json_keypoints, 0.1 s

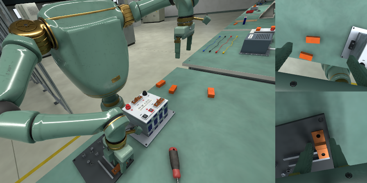R 427 -266 26, -1 -20 -98, 100 -3 0, 32. L 412 259 284, 0 0 -100, 0 -100 0, 110. Base. Camera 680 -335 504, -61 55 -57, 73 66 -15
{"right": {"points": [427.4, -242.5, 143.3, 400.5, -265.2, 25.6, 452.9, -266.6, 25.6]}, "left": {"points": [412.3, 258.7, 403.8, 412.2, 193.7, 283.8, 412.2, 323.7, 283.7]}, "base": [0.0, 0.0, 0.000]}

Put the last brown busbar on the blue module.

{"right": {"points": [427.6, -243.5, 142.8, 410.7, -266.5, 25.1, 443.0, -267.3, 25.1]}}
